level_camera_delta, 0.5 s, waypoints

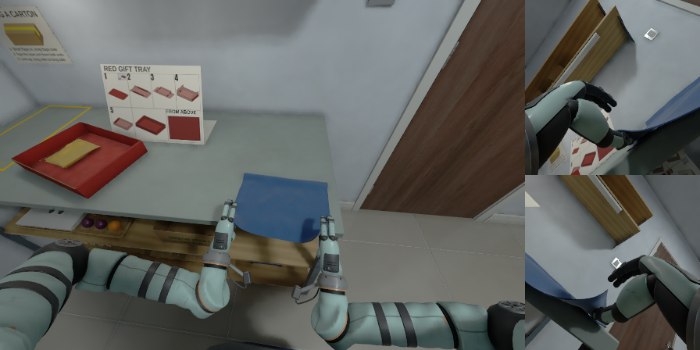R 148 493 261, 12 37 92, 5 -93 37, 48, tips 12 9 105, 18 70 106, 4 69 105. L -93 489 308, 12 42 90, -5 91 -42, 48, tips 13 -9 105, 18 -70 105, 3 -70 105. Base. Head 8 36. Camera 1312, -2 73 68, 100 3 0

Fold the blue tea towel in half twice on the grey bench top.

R499506497500500500489t500505500i500495500m500494500 L499506497500500500489t500494500i500506500m500506500 B500500500
